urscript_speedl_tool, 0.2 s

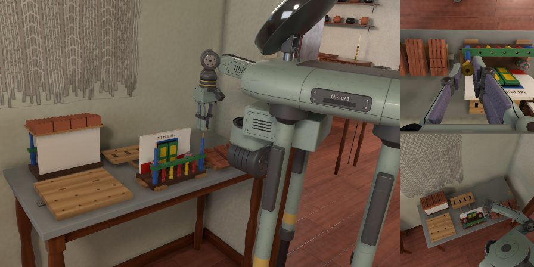R 46 398 1258, 0 100 0, -77 0 -64, 19. Base. Camera 590, 2 33 94, 100 -7 0

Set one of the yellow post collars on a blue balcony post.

speedl(in_tool([0.001, 0.000, 0.013, 0.00, 0.00, 0.00]), a=5)
rq_move(255)
set_base([0.000, 0.000, 0.00])
